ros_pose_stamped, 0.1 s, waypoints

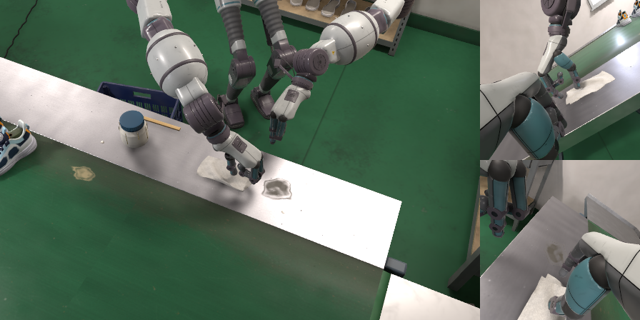R 941 -444 840, 1 0 -100, 76 65 1, 26, tips 21 26 154, 22 90 155, 9 55 93. L 858 -309 855, 25 -27 -93, -65 67 -37, 0, tips 30 -55 100, 26 -61 154, 8 -54 93. Camera 1678 -797 1997, -55 25 -80, 37 93 4
right_pose: {position: {x: 0.9412, y: -0.4438, z: 0.8397}, orientation: {x: 0.418, y: 0.908, z: 0.003, w: 0.002}}
right_gripper: {position: 0.0257}
right_thumb: {thumb_x: 0.0213, thumb_y: 0.0262, thumb_z: 0.1536}
right_index: {index_x: 0.0219, index_y: 0.0900, index_z: 0.1546}
right_middle: {middle_x: 0.0087, middle_y: 0.0546, middle_z: 0.0931}
left_pose: {position: {x: 0.8583, y: -0.3086, z: 0.8551}, orientation: {x: -0.370, y: 0.910, z: -0.174, w: 0.066}}
left_gripper: {position: 0.0000}
left_thumb: {thumb_x: 0.0300, thumb_y: -0.0546, thumb_z: 0.0998}
left_index: {index_x: 0.0260, index_y: -0.0606, index_z: 0.1540}
left_middle: {middle_x: 0.0083, middle_y: -0.0544, middle_z: 0.0932}

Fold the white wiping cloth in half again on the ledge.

right_pose: {position: {x: 0.9444, y: -0.4414, z: 0.8297}, orientation: {x: 0.418, y: 0.908, z: 0.004, w: 0.004}}
right_gripper: {position: 0.0254}
right_thumb: {thumb_x: 0.0216, thumb_y: 0.0271, thumb_z: 0.1536}
right_index: {index_x: 0.0221, index_y: 0.0891, index_z: 0.1548}
right_middle: {middle_x: 0.0087, middle_y: 0.0549, middle_z: 0.0923}
left_pose: {position: {x: 0.8582, y: -0.3088, z: 0.8552}, orientation: {x: -0.368, y: 0.911, z: -0.176, w: 0.067}}
left_thumb: {thumb_x: 0.0302, thumb_y: -0.0549, thumb_z: 0.1004}
left_index: {index_x: 0.0257, index_y: -0.0585, index_z: 0.1529}
left_middle: {middle_x: 0.0088, middle_y: -0.0544, middle_z: 0.0931}
